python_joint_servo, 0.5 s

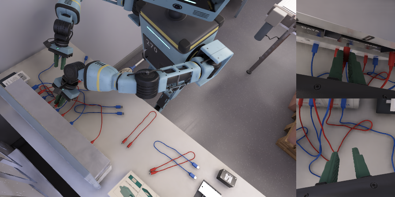R joints 111 60 -105 105 -100 51 -161, 546 -282 151, 44 25 -86, 50 -87 1, 27. L joints 111 -7 -109 55 -105 62 -95, 653 -63 175, 57 -2 -82, 20 -97 16, 11. Torso joints 489. Base. Camera 685 452 1008, -42 -30 -86, -76 63 15
right.servo_j([1.932, 1.050, -1.838, 1.841, -1.738, 0.882, -2.807])
right.gripper.move(0.027)
left.servo_j([1.940, -0.117, -1.901, 0.961, -1.841, 1.074, -1.661])
left.gripper.move(0.011)
torso.move(0.489)
base.move(0.000, 0.000, 0.000)

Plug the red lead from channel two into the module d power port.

right.servo_j([1.930, 1.046, -1.838, 1.834, -1.735, 0.881, -2.811])
left.servo_j([1.919, -0.144, -1.891, 0.861, -1.821, 1.060, -1.737])
left.gripper.move(0.000)
